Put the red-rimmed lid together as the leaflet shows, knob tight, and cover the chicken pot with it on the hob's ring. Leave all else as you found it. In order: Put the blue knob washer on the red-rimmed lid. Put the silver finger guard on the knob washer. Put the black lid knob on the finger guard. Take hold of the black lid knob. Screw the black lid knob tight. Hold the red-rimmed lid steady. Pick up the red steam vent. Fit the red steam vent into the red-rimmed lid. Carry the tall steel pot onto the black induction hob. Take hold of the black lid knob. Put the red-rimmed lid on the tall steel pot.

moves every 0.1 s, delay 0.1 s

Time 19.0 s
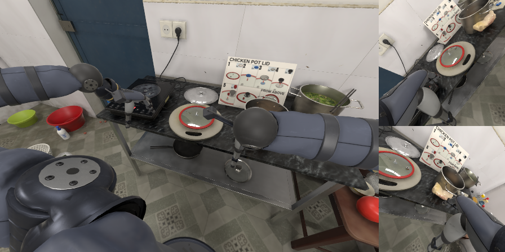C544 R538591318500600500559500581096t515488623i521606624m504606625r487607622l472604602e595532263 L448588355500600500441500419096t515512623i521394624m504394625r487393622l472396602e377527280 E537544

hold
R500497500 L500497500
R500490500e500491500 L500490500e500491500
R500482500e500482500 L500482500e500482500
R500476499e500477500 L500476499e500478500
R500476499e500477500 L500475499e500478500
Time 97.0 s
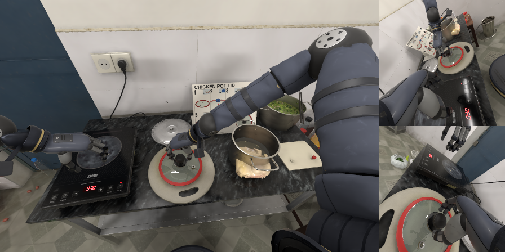C543 R486623336500600500401500515049t515515624i524579625m506578625r490540566l478539559e569522326 L416599312500600500417500444059t515490625i521416625m504416625r488415622l473413609e364570231 E482543

R500500499500481500500
R501500500499478500500e529549503
R501500500500478500500
R501500500500477500500
R500500500500468500500
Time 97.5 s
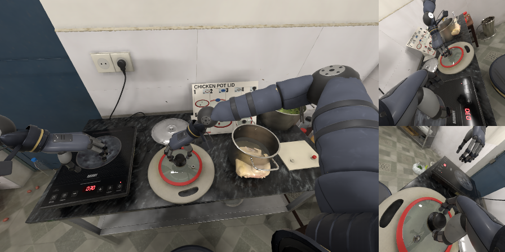C543 R486623335500600500402500479049t515515624i524579625m506578625r490540566l478539559e579542328 L416598312500600500417500444059t515490625i521416625m504416625r488415622l473413609e363570231 E482543

R500500500500457500500e482526509
R499501500500451501500
R499501500500448500500e460514512
R499501500500447500500
R499500500500446500500e452502508
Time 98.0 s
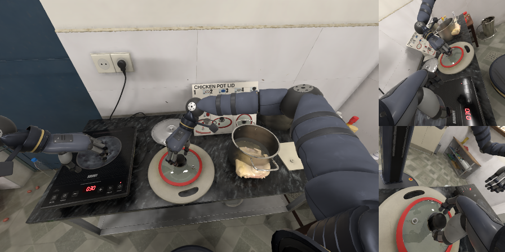C543 R486623335500600500449500414049t515515624i524579625m506578625r490540566l478539559e563553333 L416599312500600500417500444059t515490625i521416625m504416625r488415622l473413609e363570231 E482543

R500500500501446499500
R501500501501446499500
R501501500501447499500e457496501
R500501501501447499500
R500500501502446499500e469491497
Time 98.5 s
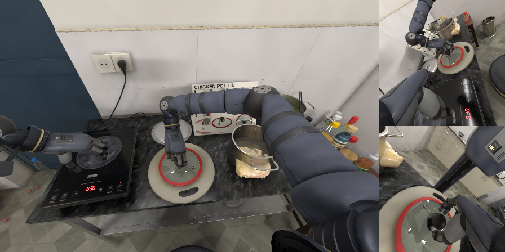C543 R486623335499600499544499410049t515515624i524579625m506578625r490540566l478539559e541552334 L416599312500600500417500444059t515490625i521416625m504416625r488415622l473413609e363570231 E482543

R501500500502446499500
R501499501502454499500e484488497
R501499501501466499500
R500500501501480499500
hold
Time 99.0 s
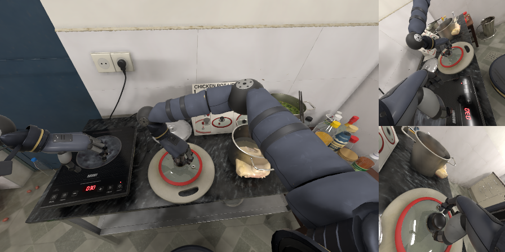C543 R486623336500600500595500469049t515515624i524579625m506578625r490540566l478539559e533548332 L416598312500600500417500444059t515490625i521416625m504416625r488415622l473413609e364570231 E482543

R500500500500498500500
R501500500500500500500
hold
R500500500
hold
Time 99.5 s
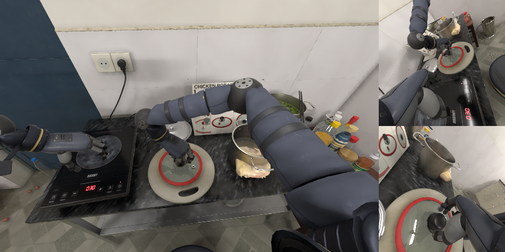C543 R486623336500600500596500472049t515515624i524579625m506578625r490540566l478539559e533548332 L416598312500600500417500444059t515490625i521416625m504416625r488415622l473413609e363570231 E482543

hold
R500500500500501500500t500502500i500498500m500499500
R500500500500502500500t500510500i500490500m500490500
R501500500500502500500t500512500i500488500m500489500
R501500500500503500500t500502500i500499500m500499500
R500500500500505500500t501508498i499499499m500500499r500500499l501501499
